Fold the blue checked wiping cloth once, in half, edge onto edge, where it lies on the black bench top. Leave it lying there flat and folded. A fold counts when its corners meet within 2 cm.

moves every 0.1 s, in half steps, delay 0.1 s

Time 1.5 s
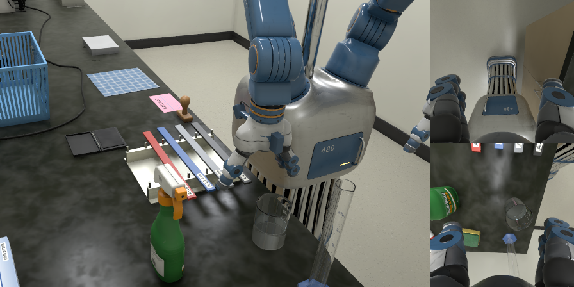C531 R527611409500600500589500546115t500428616i515570617m485570617e518514474 L624606443500600500411500454115t500572616i515429617m485429617e630513510

hold
R496492512500508500500t500501500i500499500m500499500
R492482531500518500500t500503501i500497501m500497501
R486472554500524500500t500501500i500498500m500498500
R477464577500526500500t500502500i500499500m500499500 L499498503
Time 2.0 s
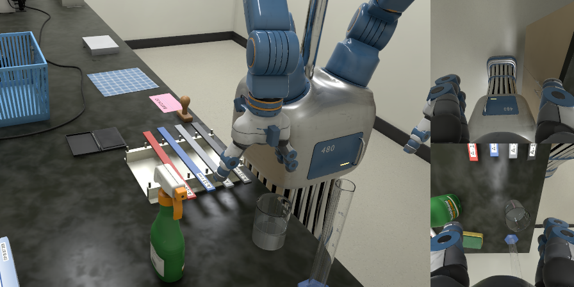C531 R526608414500600500592500538115t500430616i515569618m485569618e518512477 L624606443500600500411500454115t500572616i515429617m485429617e630513510

R469460595500526500500t500503501i500498501m500498501
R463460609500526500500t500502500i500499500m500499500
R461464614502526499500t500504499i500496499m500496499
R457472616502526499500t500503499i500497499m500497499
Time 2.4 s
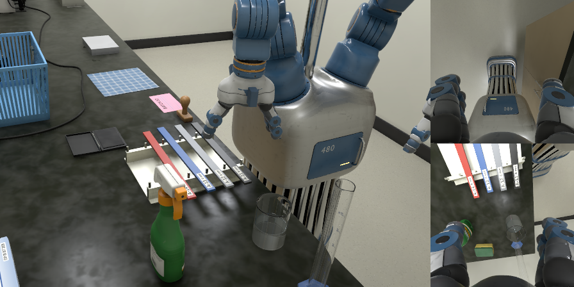C531 R518600436500600499598500519112t500432617i515567618m485567618e516503497 L624606443500600500411500454115t500572616i515429617m485429617e630513510

R457478616502524499500t500503499i500497499m500497499
R455482616502524499500t500504500i500496500m500496500
R454486619502526499500t500505500i500496500m500496500
R453492622503526501500t500505500i500495500m500495500
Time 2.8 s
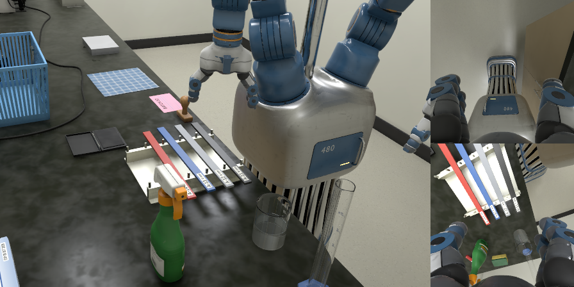C531 R509595461500600499600500500103t500437616i515562618m485562618e519500523 L624606443500600500411500454115t500572616i515429617m485429617e630513510

R452496620503526501500t500505500i500496500m500496500e548510597
R451498616501526502500t500504500i500496500m500496500e554514584
R451502616502526499500t500505500i500495500m500495500e553516574
R448506619502526499500e552518560
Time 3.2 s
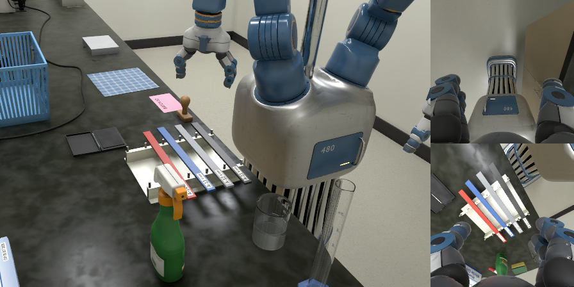C531 R499595487500600499598500480093t500442616i515558618m485558618e528503546 L624606443500600500411500454115t500572616i515429617m485429617e630513510

R448510619503526501500t500505500i500495500m500495500e549516546
R450512619503526501500t500501500i500499500m500499500e541512532
R449516617503540501500t500503500i500498500m500498500
R448518615503560501500i500498500m500498500
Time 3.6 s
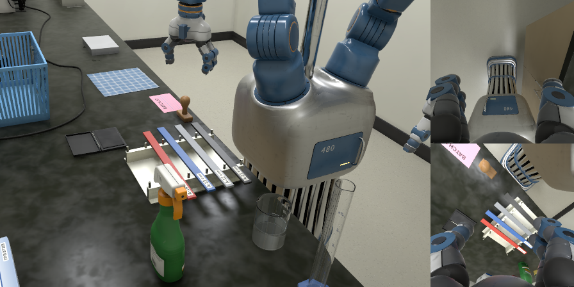C531 R488597513501600499591499459086t500446616i515554617m485554617e539507558 L624606443500600500411500454115t500572616i515429617m485429617e630513510

R446520615503580501500t500505500i500495500m500495500
R447524617503598501500t500505500
R448528615503608501500t500505500i500495500m500495500
R448528608503610501500t500505500i500495500m500495500
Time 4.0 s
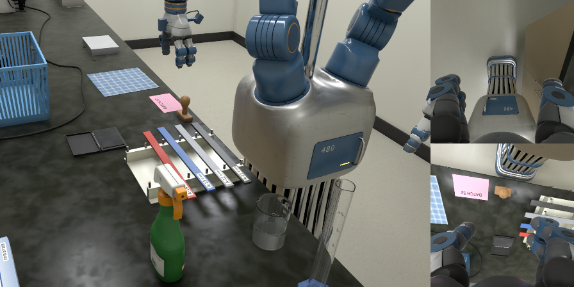C531 R477603538501600499547498412078t500450616i515550617m485550617e540505554 L624606443500600500411500454115t500572616i515429617m485429617e630513510

R451528605504610501500t500505500i500495500m500495500
R452528603504610501500t500504500i500495500m500495500
R455528598503610501500t500505500i500495500m500495500
R457528592503610501500i500495500m500495500
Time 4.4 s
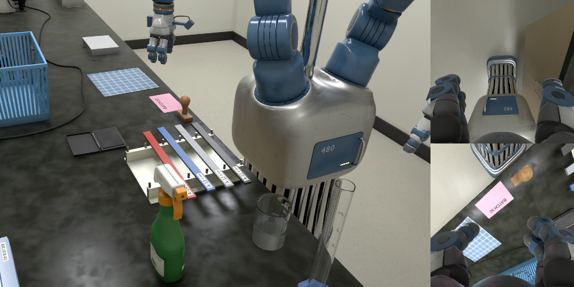C531 R467610560501600499466499406068t500455616i515545617m485545617e526504548 L624606443500600500411500454115t500572616i515429617m485429617e630513510

R460528587503610501500t500505500i500495500m500495500
R462528582504610501500i500495500m500495500
R464528577504608501500t500504500i500495500m500495500
R467526572503608501500t500501500i500499500m500499500
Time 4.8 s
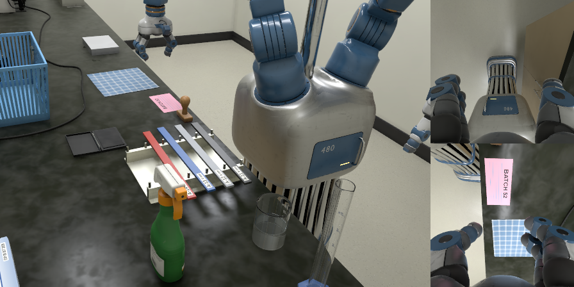C531 R459617579501600499407500462058t500459616i515540618m485540618e512510553 L624606443500600500411500454115t500572616i515429617m485429617e630513510

R470526569503610501500t500504499i500497499m500497499e473540544
R471526566503610501500t500503500i500497500m500497500e488546560
R473526561503608501500t500505500i500495500m500495500e493546558
R478524555502608499500t500505500e494544547
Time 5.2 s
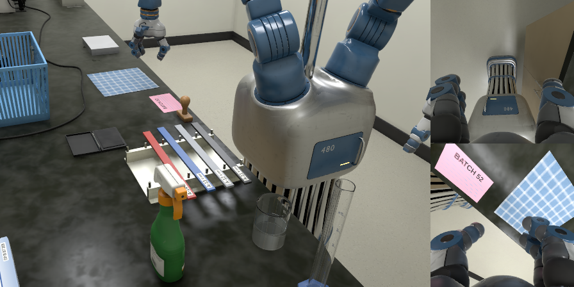C531 R452624595500600500415500553051t500463616i515537617m485537617e506522566 L624606443500600500411500454115t500572616i515429617m485429617e630513510

R479524548500610500500t500505500i500495500m500495500e491542539
R482524545503610501500t500505500i500495500m500495500e494540536
R485522540503608501500t500505500i500495500m500495500e496538531
R486520537501608502500t500504500i500495500m500495500e494536525
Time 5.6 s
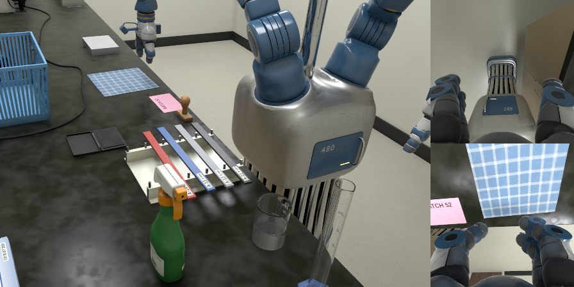C531 R448629604500600500472500596042t500468616i515532617m485532617e505529573 L624606443500600500411500454115t500572616i515429617m485429617e630513510

R488518532500610500500t500504500i500495500m500495500e493532522
R491516527500610500500t500503500i500495500m500495500e497528520
R492514524502602499500t500502499i500498499m500498499e499526520
R494512524502590499500t500501500i500498500m500498500e496522512
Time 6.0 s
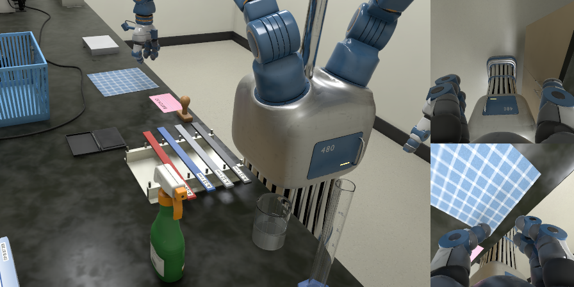C531 R446633611500600499552500585033t500472616i515527617m485527617e503537578 L624606443500600500411500454115t500572616i515429617m485429617e630513510

R494510519500570500500t500502500e496518508
R496508512500548500500t500504499i500497499m500497499e498514507
R498506507501528502500t500501500i500499500m500499500
R499504504501512502500t500499500
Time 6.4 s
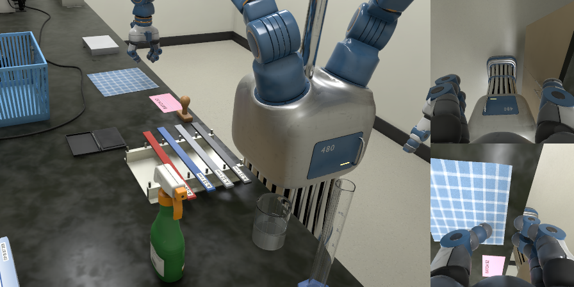C531 R445635614500600500585500552029t500474615i515526617m485526617e503541581 L624606443500600500411500454115t500572616i515429617m485429617e630513510

R501502502500504500500
hold
hold
R503512497505500492500e489510500
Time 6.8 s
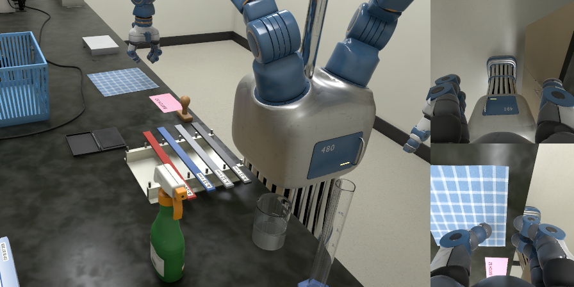C531 R445635615500600500587500549030t500473616i515526617m485526617e503542581 L624606443500600500411500454115t500572616i515429617m485429617e630513510

R504528492511500483500e478520497
R501544491510500481500e472532500
R502550495509500484500e473538501
R502542499505500492500e482532502
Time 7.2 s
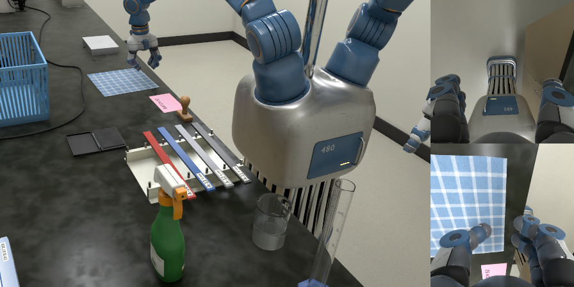C531 R445642613511599506587487548031t500473616i515526617m485526617e499546581 L624606443500600500411500454115t500572616i515429617m485429617e630513510

R500528500e489522504
R500518500e493514505
R500514500
R500508500
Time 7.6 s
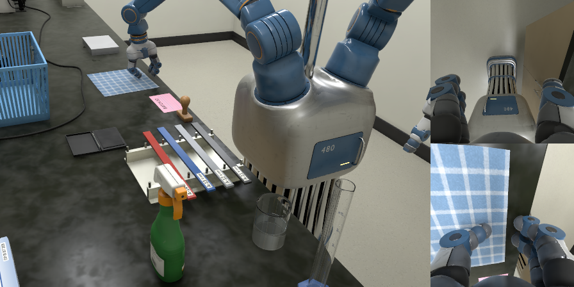C531 R445649613513599508586485548030t500474615i515526617m485526617e496552581 L624606443500600500411500454115t500572616i515429617m485429617e630513510

hold
Rt500499501
hold
R504504501
R514506508499500503500
R524510514496500506500t500498502
